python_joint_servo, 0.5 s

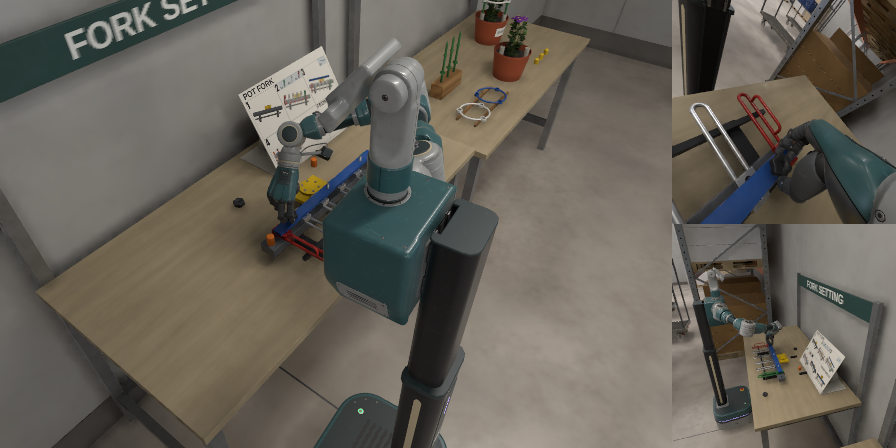R joints 76 64 -95 100 119 -66 -85, 430 -204 104, 0 0 -100, -32 95 0, 22, tips 4 27 123, 25 64 125, 4 64 125, -10 43 56, -22 42 51. Torso joints 778. Base. Camera -218 601 1074, 38 -61 -70, -85 -53 0
arm.servo_j([1.325, 1.125, -1.666, 1.743, 2.081, -1.145, -1.492])
arm.gripper.move(0.022)
arm.move_thumb(0.004, 0.027, 0.123)
arm.move_index(0.025, 0.064, 0.125)
arm.move_middle(0.004, 0.064, 0.125)
arm.move_ring(-0.010, 0.043, 0.056)
arm.move_little(-0.022, 0.042, 0.051)
torso.move(0.778)
base.move(0.000, 0.000, 0.000)

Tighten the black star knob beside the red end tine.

arm.servo_j([1.325, 1.128, -1.665, 1.746, 2.078, -1.139, -1.483])
arm.gripper.move(0.044)
arm.move_thumb(0.012, 0.014, 0.124)
arm.move_index(0.024, 0.078, 0.125)
arm.move_middle(0.005, 0.079, 0.125)
arm.move_ring(-0.010, 0.042, 0.058)
arm.move_little(-0.022, 0.041, 0.052)
